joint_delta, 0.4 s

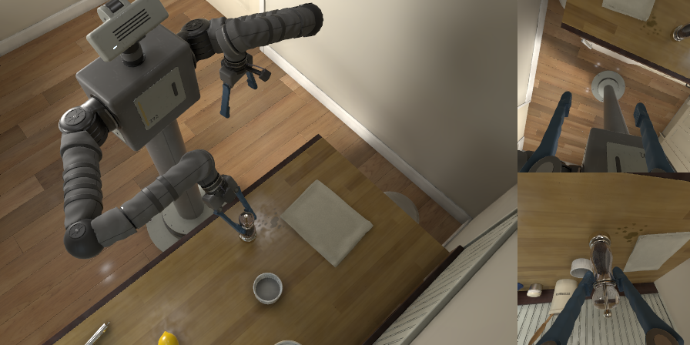R joints 98 39 -91 124 -151 100 -129, 555 -101 150, 61 6 -79, -10 99 0, 37. L joints 107 40 -62 127 -111 144 -135, 305 150 295, 0 0 -100, 7 -100 0, 124. Camera 892 -400 1315, -32 34 -88, 75 66 -1

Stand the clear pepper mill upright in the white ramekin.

R508521533373569442379490
